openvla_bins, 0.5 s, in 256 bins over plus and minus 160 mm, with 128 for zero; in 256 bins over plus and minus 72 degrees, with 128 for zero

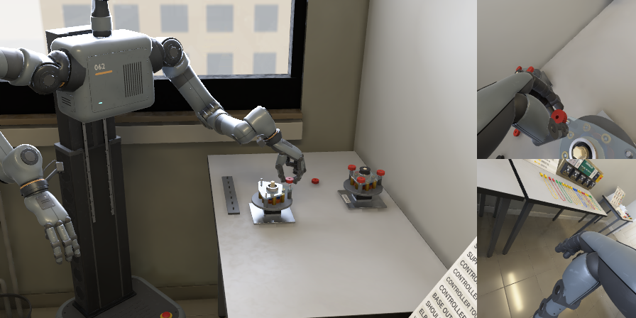R -440 210 1316, -1 92 40, 71 29 -64, 96, tips 17 -13 122, 29 106 123, 6 107 125, -18 107 121. L 167 63 1738, -1 92 40, -100 -1 0, 21, tips 17 -26 124, 25 -64 125, 6 -64 125, -13 -40 61. Base. Camera 883, 1 -92 -40

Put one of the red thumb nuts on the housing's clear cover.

128 128 128 128 128 128 255 128 128 128 128 128 128 128 128 128 128 128 128 129 135 130 131 129 126 17 128 128 128 128 128 128 128 128 128 128 128 128 128 128 128
